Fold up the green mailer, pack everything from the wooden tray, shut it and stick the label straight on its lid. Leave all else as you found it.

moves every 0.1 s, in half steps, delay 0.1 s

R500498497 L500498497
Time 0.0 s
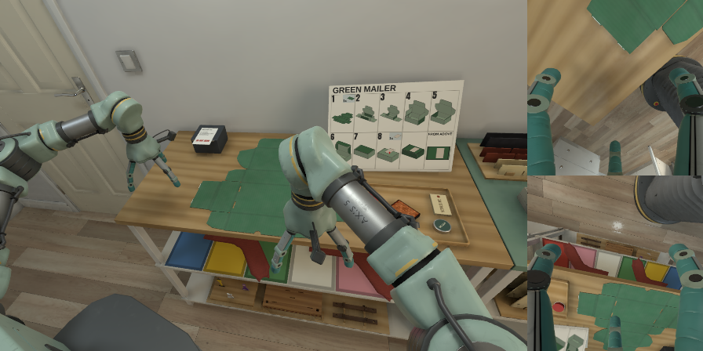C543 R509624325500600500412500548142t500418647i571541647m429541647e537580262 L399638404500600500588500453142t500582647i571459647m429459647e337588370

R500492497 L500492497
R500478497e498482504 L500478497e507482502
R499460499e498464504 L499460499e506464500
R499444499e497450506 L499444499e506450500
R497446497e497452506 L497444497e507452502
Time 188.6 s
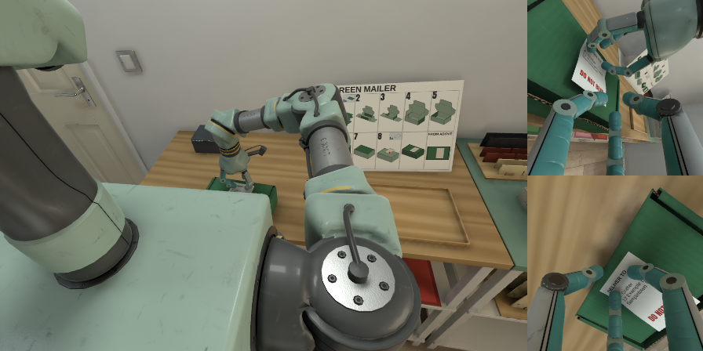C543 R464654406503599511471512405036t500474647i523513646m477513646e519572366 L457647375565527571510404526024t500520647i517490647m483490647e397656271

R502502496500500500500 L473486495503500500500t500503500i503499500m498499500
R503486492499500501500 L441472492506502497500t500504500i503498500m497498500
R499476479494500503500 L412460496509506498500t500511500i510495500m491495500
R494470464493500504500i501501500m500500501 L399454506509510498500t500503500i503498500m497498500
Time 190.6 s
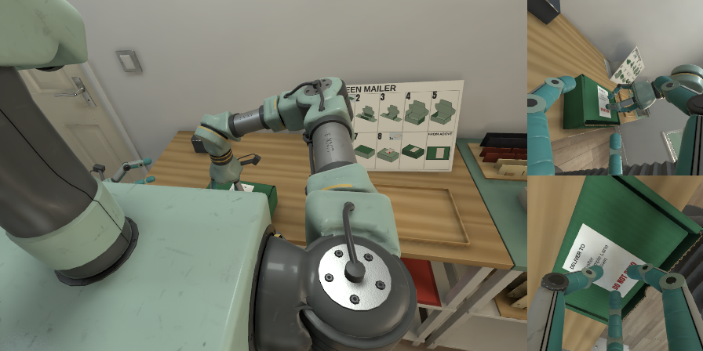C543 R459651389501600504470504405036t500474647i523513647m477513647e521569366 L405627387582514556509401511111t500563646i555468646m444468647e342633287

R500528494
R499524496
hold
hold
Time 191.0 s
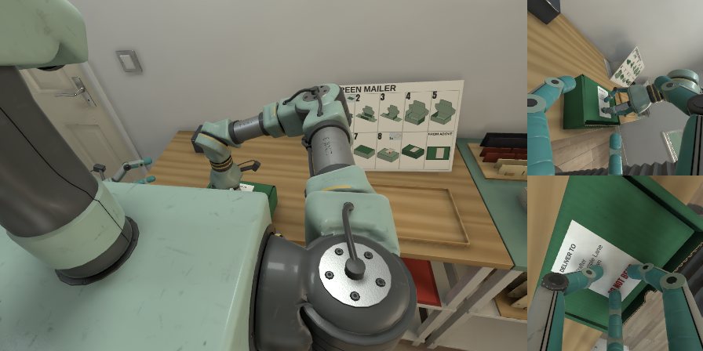C543 R458655389501600504470504405036t500474647i523513646m478513646e521572366 L405627387582514556509401511111t500563646i555468646m444468647e342633287

Rm499501500
hold
Ri499501501
R502516496m498501501
R501520499
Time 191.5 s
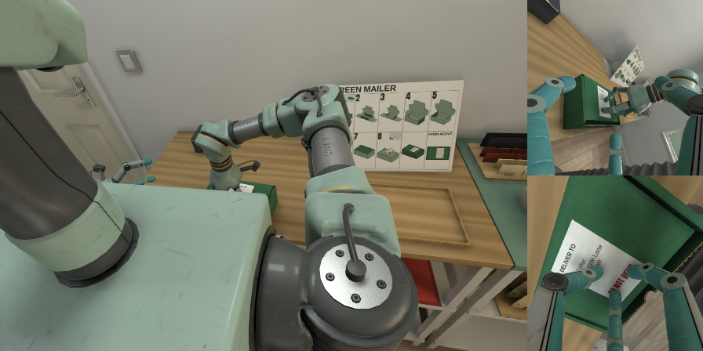C543 R458655389501600504470504405036t500474647i523513646m478513646e520573366 L405627387582514556509401511111t500563646i555468646m444468647e342634287

R501524499i498501501
R501526499
hold
Rt500499500
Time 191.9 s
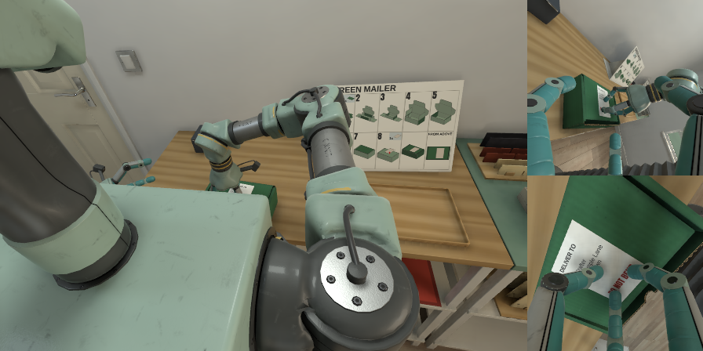C543 R458655389501600504470504405036t500474646i523513646m478513646e520573366 L405627386582514556509401511111t500563646i555468646m444468647e342634287

R502526496m497501502
hold
Rt500502500i497499500m501499500
R503522497t500505498i493497498m506497498
R500504497t500509497i489495496m510494496
R503482497
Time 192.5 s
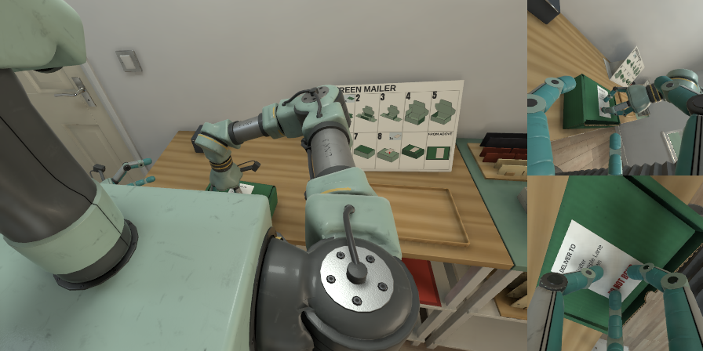C543 R458656389501600504470504405032t500475645i521512645m480512645e520573366 L405627387582514556509401511111t500563646i555468646m444468647e342634287

R512450495497500503500t500503499i497498499m502498499
R526424495497500503500t500493502i507503503m493504503
R553420492t500482503i517510504m482510504
R578428488t500491502i510506503m490506503
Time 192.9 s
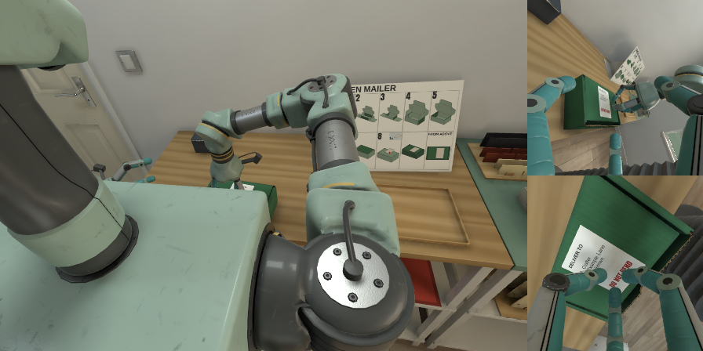C543 R461647389500600502471503404026t500477645i518510644m483510644e523568366 L405627387582514556509401511111t500563646i555468646m444468647e342633287

R610438486497500500500t500488501i512507501m488507501
R628446483496500501500t500496501i505503501m495503501
R634454480t500489500i511506500m489506500
R628460477t500496500i504502500m496503500
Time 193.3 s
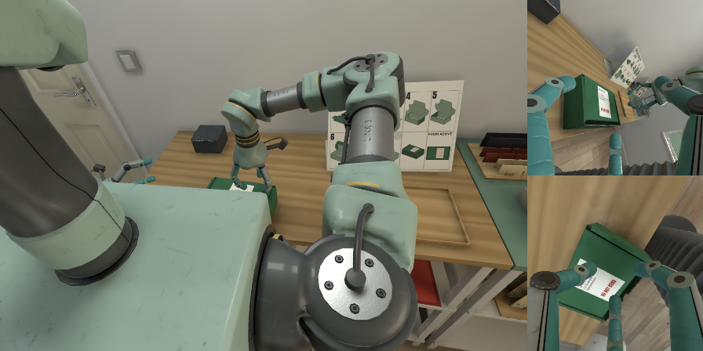C543 R481636386500600501470501405055t500464647i530518647m470517646e541558361 L405627387582514556509401511111t500563646i555468646m444468647e342633287

R621464475t500490500i509505500m490506500
R619470475t500497500i503502500m497502500
R620474474t500489500i510506500m490506500
R617480474t500484500i515508500m486508500
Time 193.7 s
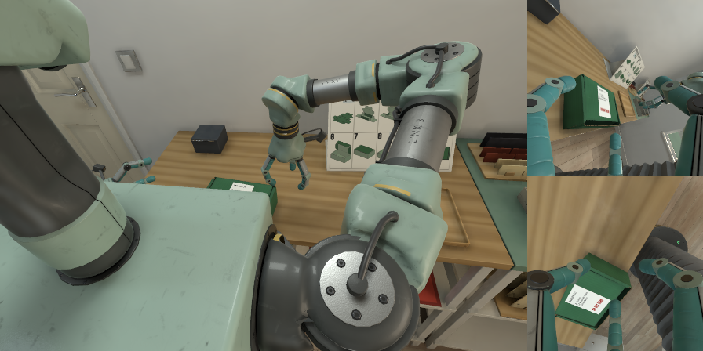C543 R505629382500600501470501404072t500456647i538522647m462522646e562553350 L405627387582514556509401511111t500563646i555468646m444468647e342633287

R580488481t500482500i516509500m484509500
R537494490
hold
hold
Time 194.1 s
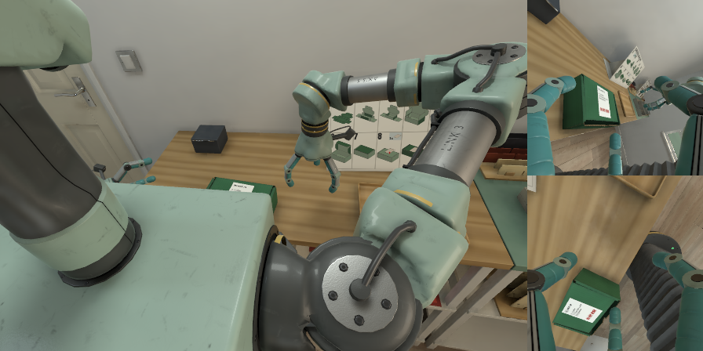C543 R518628379499600501471501404108t500438647i554531647m446531647e574551340 L405627387582514556509401511111t500563646i555468646m444468647e342634287

hold
hold
hold
hold
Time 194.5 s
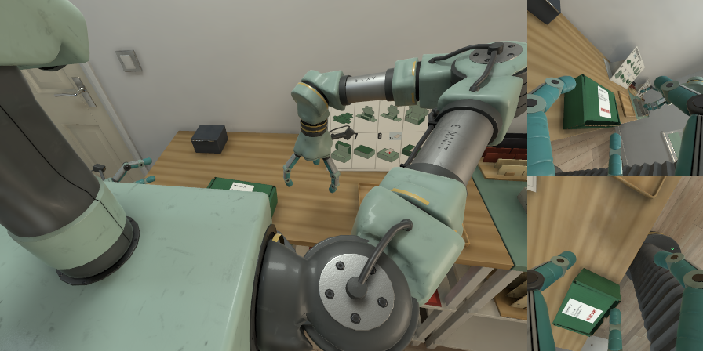C543 R518628379500600501470501404110t500437647i555531647m445531647e574551340 L405627387582514556509401511111t500563646i555468646m444468647e342634287

hold
hold
hold
hold
